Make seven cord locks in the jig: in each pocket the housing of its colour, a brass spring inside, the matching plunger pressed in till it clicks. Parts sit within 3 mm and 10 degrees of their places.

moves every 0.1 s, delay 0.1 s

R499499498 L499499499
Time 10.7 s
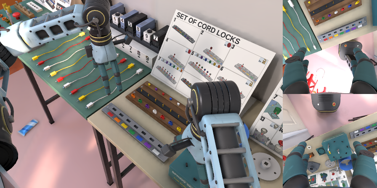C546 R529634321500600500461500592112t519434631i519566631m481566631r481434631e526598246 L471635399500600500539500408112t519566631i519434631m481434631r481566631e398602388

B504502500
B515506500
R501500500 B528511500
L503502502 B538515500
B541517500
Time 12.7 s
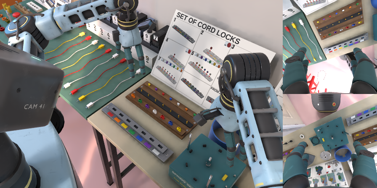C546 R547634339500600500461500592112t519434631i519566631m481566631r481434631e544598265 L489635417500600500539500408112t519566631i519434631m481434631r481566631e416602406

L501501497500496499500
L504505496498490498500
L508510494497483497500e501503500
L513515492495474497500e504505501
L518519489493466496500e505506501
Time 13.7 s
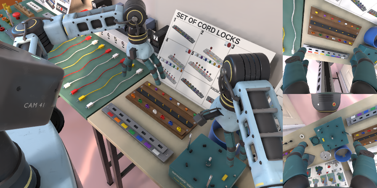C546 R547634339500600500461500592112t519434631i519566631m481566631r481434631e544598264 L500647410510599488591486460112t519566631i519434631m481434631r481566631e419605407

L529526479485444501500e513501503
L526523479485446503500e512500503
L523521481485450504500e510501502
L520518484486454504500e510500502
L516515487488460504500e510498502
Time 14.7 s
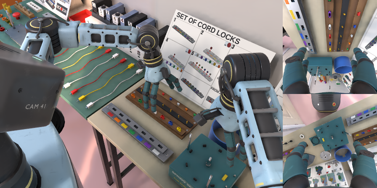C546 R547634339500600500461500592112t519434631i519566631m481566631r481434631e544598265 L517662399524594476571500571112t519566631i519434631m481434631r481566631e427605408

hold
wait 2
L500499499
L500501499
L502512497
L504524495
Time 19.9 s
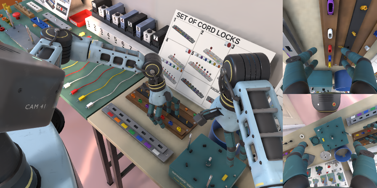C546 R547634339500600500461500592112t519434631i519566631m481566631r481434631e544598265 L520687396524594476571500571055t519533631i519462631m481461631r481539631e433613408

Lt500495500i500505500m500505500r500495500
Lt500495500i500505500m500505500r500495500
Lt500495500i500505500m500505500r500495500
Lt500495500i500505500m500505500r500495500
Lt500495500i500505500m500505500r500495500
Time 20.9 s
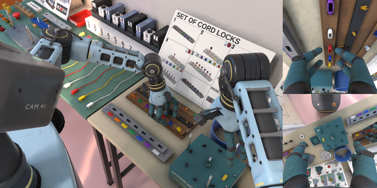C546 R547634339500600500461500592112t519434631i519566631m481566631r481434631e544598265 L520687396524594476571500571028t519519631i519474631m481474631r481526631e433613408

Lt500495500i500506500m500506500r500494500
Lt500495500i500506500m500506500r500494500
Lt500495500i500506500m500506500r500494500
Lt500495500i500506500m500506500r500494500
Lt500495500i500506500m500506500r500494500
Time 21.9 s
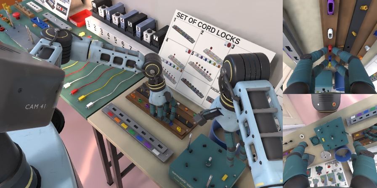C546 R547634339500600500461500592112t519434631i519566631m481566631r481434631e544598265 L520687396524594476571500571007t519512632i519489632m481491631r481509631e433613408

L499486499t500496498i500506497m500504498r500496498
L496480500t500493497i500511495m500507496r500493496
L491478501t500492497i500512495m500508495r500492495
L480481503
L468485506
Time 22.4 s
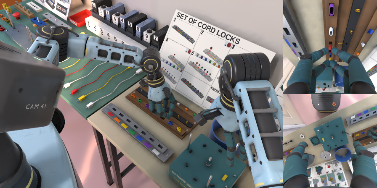C546 R547634339500600500461500592112t519434631i519566631m481566631r481434631e544598265 L518681397524594476570500571004t519511631i519491631m481494630r481506630e431611408

L454491509
L444496511
L437498512
L435499513
L434499513e458468481
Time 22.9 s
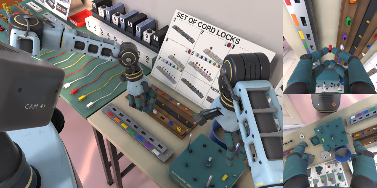C546 R547634339500600500461500592112t519434631i519566631m481566631r481434631e544598265 L499678401525594476570499571004t519511631i519491631m481494630r481506630e415601406

L436500513
L445500511
L456500508
L472500505
hold
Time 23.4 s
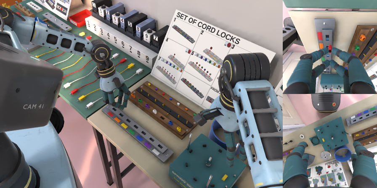C546 R547634339500600500461500592112t519434631i519566631m481566631r481434631e544598265 L475678406525594476570499571004t519511631i519491631m481494630r481506630e399588397

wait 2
L499499499
hold
L499502499
L499507499
L499511499
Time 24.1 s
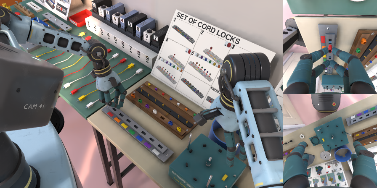C546 R547634339500600500461500592112t519434631i519566631m481566631r481434631e544598265 L474678406524594476571500571004t519511631i519491631m481494630r481506630e399587396

L499513499
L499512499
L499510499
L499507499
hold
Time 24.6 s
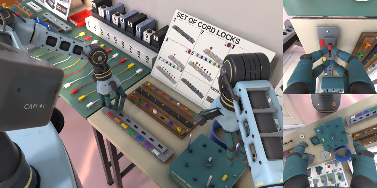C546 R547634339500600500461500592112t519434631i519566631m481566631r481434631e544598265 L474684406524594476571500571004t519511631i519491631m481494630r481506630e401589398

hold
hold
hold
L500501499t500487494i500521490m500517491r500483491
L500503499t500486494i500521489m500518490r500482490
Lt500495498i500507497m500506497r500494497
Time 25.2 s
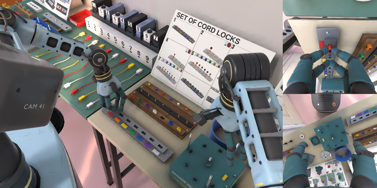C546 R547634339500600500461500592112t519434631i519566631m481566631r481434631e544598265 L474685406524594476571500571003t519510631i519491631m481495630r481505630e401589398

Lt500502500i500498500m500498500r500502500
Lt500504500i500496500m500496500r500504500
Lt500504500i500496500m500496500r500504500
hold
L499499498i500496501
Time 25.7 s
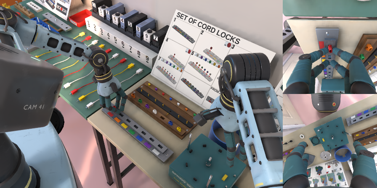C546 R547634339500600500461500592112t519434631i519566631m481566631r481434631e544598265 L474685406524594476571500571009t519514631i519489630m481491630r481509630e401589398

L499492498t500499500i500496501
L500485499i500495501
L505482504t500499500i500498501m500497500r500503500
L512484510
L521490520m500497501r500503501
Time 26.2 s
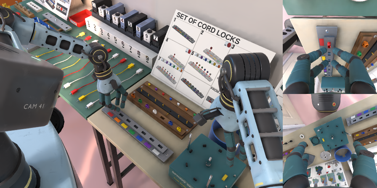C546 R547634339500600500461500592112t519434631i519566631m481566631r481434631e544598265 L475681407524594476570500571012t519514631i519485631m481489630r481511630e400588398

L529495529m500498501r500502501
L536498535
L540499538
L542502540t500501500r500501500
L541506539
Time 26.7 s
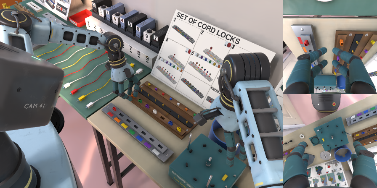C546 R547634339500600500461500592112t519434631i519566631m481566631r481434631e544598265 L487680420524594475571501571012t519514631i519485631m481486631r481514631e409596403

L536509534
L529510527
L518507517
hold
hold
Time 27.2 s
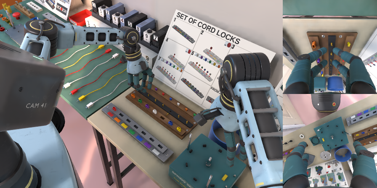C546 R547634339500600500461500592112t519434631i519566631m481566631r481434631e544598264 L500683432524594475571501571013t519515631i519485631m481486631r481514631e424607408

L500499500501500500500
L500499499
hold
hold
L499505499
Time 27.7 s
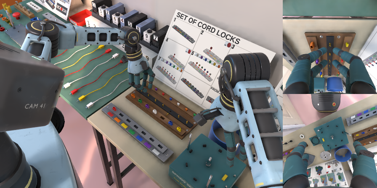C546 R547634339500600500461500592112t519434631i519566631m481566631r481434631e544598264 L500683433524594476571500571013t519515631i519485631m481486631r481514631e425607408

L499510500
L499513500
L499511499
L499507499
hold
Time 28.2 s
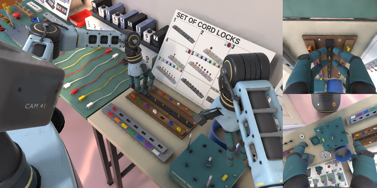C546 R547634339500600500461500592112t519434631i519566631m481566631r481434631e544598264 L500687433524594476571500571013t519515631i519485631m481486631r481514631e426609408

hold
Lt500496500i500506499m500505500r500495500
hold
Lt500496500i500506500m500505500r500495500
Lt500496500i500505500m500505500r500495500
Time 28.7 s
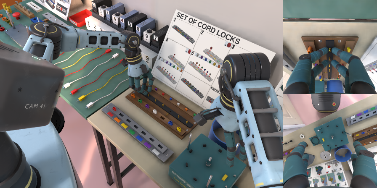C546 R547634339500600500461500592112t519434631i519566631m481566631r481434631e544598264 L500688433524594476571500571006t519512631i519489631m481490631r481511631e426609408

Lt500496500i500504500m500505500r500495500
Lt500495500i500499500r500495500
Lt500498499i500504498m500503498r500497498
Lt500499499r500498498
hold
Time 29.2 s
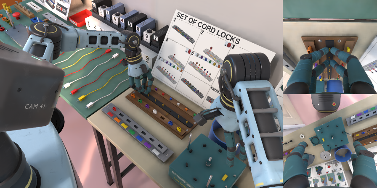C546 R547634339500600500461500592112t519434631i519566631m481566631r481434631e544598265 L500688433524594476571500571003t519509631i519490631m481493631r481507631e426609408

Lm500502499
hold
L500497499
L500491499
L498484497
L496477495
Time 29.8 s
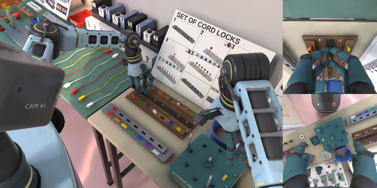C546 R547634339500600500461500592112t519434631i519566631m481566631r481434631e544598265 L500687433524594476571500571002t519509631i519491631m481493631r481507630e426609408

L489476488t500498499
L481478479
L471484470
L461491461
L455496454e458470484
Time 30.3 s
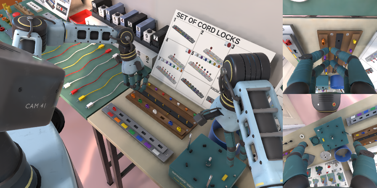C546 R547634339500600500461500592112t519434631i519566631m481566631r481434631e544598265 L494679427524594477571500571002t519509631i519491631m481493631r481507630e417602406

L452498450e459469480
L455499453e464472479
L462500460e471478481
L473500471
L485500483
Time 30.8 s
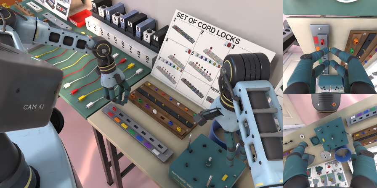C546 R547634339500600500461500592112t519434631i519566631m481566631r481434631e544598265 L476678409524594477570499571002t519509631i519491631m481493631r481507630e401590399

hold
hold
hold
hold
L498503499t500497499i500505499m500504499r500496499
L497508499
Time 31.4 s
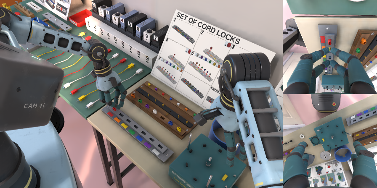C546 R547634339500600500461500592112t519434631i519566631m481566631r481434631e544598265 L474678406524594476571500571002t519509631i519491631m481493631r481507630e399588397

L498511500
L498510499i500505498m500504498
L499508499
L499506499
hold
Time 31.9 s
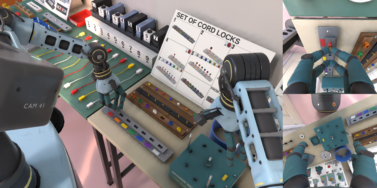C546 R547634339500600500461500592112t519434631i519566631m481566631r481434631e544598265 L473682407524594476571500571001t519509631i519492631m481494631r481507631e400589397

hold
L500500499
hold
hold
Lt500494497i500509495m500508496r500492496
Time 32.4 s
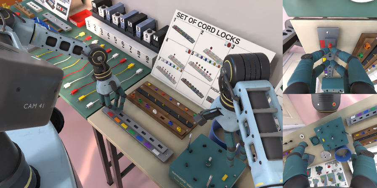C546 R547634339500600500461500592112t519434631i519566631m481566631r481434631e544598265 L473683407524594476571500571001t519509631i519492631m481494631r481507631e400589398

L499500499i500510496m500509496r500491496
Lt500498499i500503499m500503499r500497499
Lt500502500i500498500m500498500r500502500
Lt500504500i500496500m500496500r500504500
Lt500505500i500496500m500495500r500505500
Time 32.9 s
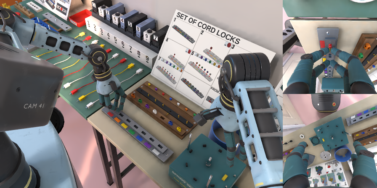C546 R547634339500600500461500592112t519434631i519566631m481566631r481434631e544598265 L473683407524594476571500571003t519510630i519491631m481493631r481508631e400589398

hold
Lt500501500i500497500m500496500r500504500
Lt500500501
L500498498m500497501
L500493498
L501487499
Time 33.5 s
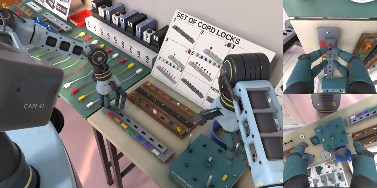C546 R547634339500600500461500592112t519434631i519566631m481566631r481434631e544598265 L473683407524594476571500571011t519514631i519486631m481487631r481513631e400589398

L507487502
L517490506
L531495512
L544498517
L553499521
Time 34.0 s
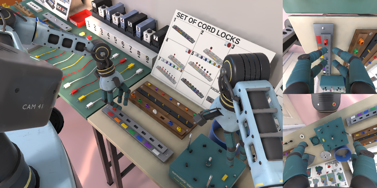C546 R547634339500600500461500592112t519434631i519566631m481566631r481434631e544598265 L478680409524594476571500571011t519514631i519486631m481486631r481513631e402590399

L559499523
L561499524
L562500524
L563502524
L561506523
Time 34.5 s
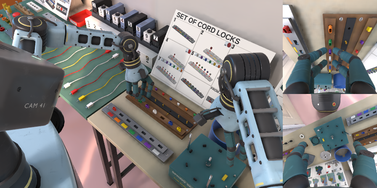C546 R547634339500600500461500592112t519434631i519566631m481566631r481434631e544598264 L501680419523594475571501570011t519514631i519486631m481486631r481513631e420604407

L554509520
L543511516
L527508509
L513505504
hold
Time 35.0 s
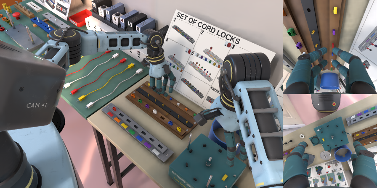C546 R547634339500600500461500592112t519434631i519566631m481566631r481434631e544598264 L522683427523594475571502571011t519514631i519486631m481486631r481513631e441614408

hold
hold
hold
L500505499
L500510499
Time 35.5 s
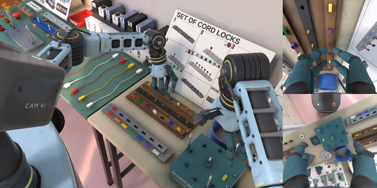C546 R547634339500600500461500592112t519434631i519566631m481566631r481434631e544598264 L523684427524594476571500571011t519514631i519486631m481486631r481513631e442615407

L500512498e506502499
L499511499
hold
L499503499
hold
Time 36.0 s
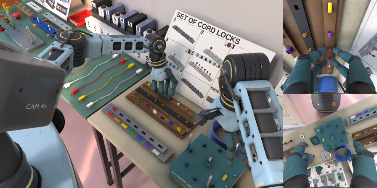C546 R547634339500600500461500592112t519434631i519566631m481566631r481434631e544598265 L523688427524594476571500571011t519514631i519486631m481486631r481513631e444615407

Lt500494500i500505500m500506500r500496501
hold
Lt500496500i500505500m500506500
Lt500501500i500506500m500506500r500495500
Li500506500r500494500
Lt500496498i500504498m500504498r500496498
